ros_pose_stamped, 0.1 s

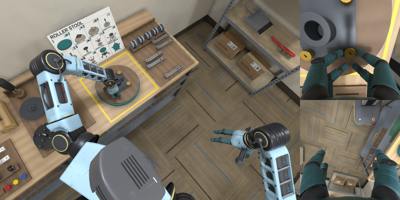R 377 -304 1188, 0 0 -100, 0 100 0, 112, tips 19 -66 131, 19 66 131, -19 66 131, -19 -66 131. L 404 333 847, 0 0 -100, -40 -92 0, 30, tips 19 23 130, 19 -23 131, -19 -11 128, -19 13 129. Base. Camera 118 -10 1861, 34 11 -93, 51 -86 9
right_pose: {position: {x: 0.3766, y: -0.3036, z: 1.1879}, orientation: {x: 0.000, y: -1.000, z: 0.000, w: 0.001}}
right_gripper: {position: 0.1117}
right_thumb: {thumb_x: 0.0186, thumb_y: -0.0658, thumb_z: 0.1312}
right_index: {index_x: 0.0186, index_y: 0.0657, index_z: 0.1312}
right_middle: {middle_x: -0.0186, middle_y: 0.0657, middle_z: 0.1312}
right_ring: {ring_x: -0.0186, ring_y: -0.0657, ring_z: 0.1312}
left_pose: {position: {x: 0.4043, y: 0.3330, z: 0.8470}, orientation: {x: -0.979, y: 0.204, z: 0.001, w: 0.001}}
left_gripper: {position: 0.0298}
left_thumb: {thumb_x: 0.0190, thumb_y: 0.0233, thumb_z: 0.1305}
left_index: {index_x: 0.0186, index_y: -0.0227, index_z: 0.1308}
left_middle: {middle_x: -0.0186, middle_y: -0.0113, middle_z: 0.1284}
left_ring: {ring_x: -0.0186, ring_y: 0.0130, ring_z: 0.1288}
base: {forward: 0.0000, left: 0.0000, turn_left: 0.000}

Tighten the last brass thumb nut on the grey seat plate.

right_pose: {position: {x: 0.3767, y: -0.3037, z: 1.1878}, orientation: {x: 0.000, y: -1.000, z: -0.001, w: 0.002}}
left_pose: {position: {x: 0.4021, y: 0.3223, z: 0.8465}, orientation: {x: -0.995, y: -0.095, z: 0.002, w: 0.001}}
left_gripper: {position: 0.0294}
left_thumb: {thumb_x: 0.0190, thumb_y: 0.0220, thumb_z: 0.1305}
left_index: {index_x: 0.0186, index_y: -0.0232, index_z: 0.1308}
left_middle: {middle_x: -0.0186, middle_y: -0.0213, middle_z: 0.1304}
left_ring: {ring_x: -0.0186, ring_y: 0.0210, ring_z: 0.1298}
